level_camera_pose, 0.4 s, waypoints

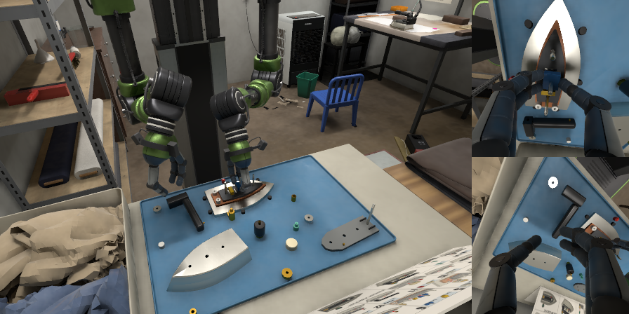R -182 464 526, 0 100 0, 45 -1 89, 28, tips 0 -23 146, 12 22 147, -12 22 147. L -11 559 632, -1 100 4, 37 4 -93, 21, tips 0 20 145, 12 -17 147, -12 -18 146. Base. Camera 1419, -2 59 81, 100 4 0
R454616382500600500545499589028t500500500i500500500m500500500 L497640408499600504537504407021t500500500i500500500m500500500 B500500500

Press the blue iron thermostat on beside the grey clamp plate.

R454616382500600500545499589027 L497641408499600503538503407006t500488496i500510496m500509497
